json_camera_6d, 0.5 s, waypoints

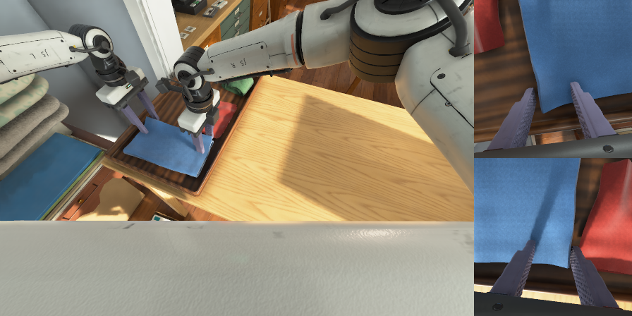R -102 -52 578, -8 47 88, 40 -80 46, 52. L -300 -119 616, 8 53 85, -40 79 -46, 52. Base. Head 0 60. Camera 508, 0 -50 -87
{"right": {"position": [-0.102, -0.052, 0.578], "rotation": [-0.915, -0.383, 0.125, 0.396, -0.796, 0.457], "gripper": 0.052}, "left": {"position": [-0.300, -0.119, 0.616], "rotation": [0.914, 0.300, -0.273, -0.398, 0.794, -0.459], "gripper": 0.052}, "base": [0.000, 0.000, 0.000], "head": [0.002, 1.046]}

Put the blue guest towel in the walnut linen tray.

{"right": {"position": [-0.102, -0.061, 0.562], "rotation": [-0.914, -0.386, 0.123, 0.395, -0.782, 0.482], "gripper": 0.054}, "left": {"position": [-0.300, -0.128, 0.601], "rotation": [0.915, 0.299, -0.270, -0.397, 0.781, -0.481], "gripper": 0.057}, "base": [0.000, 0.000, 0.000], "head": [0.001, 1.045]}
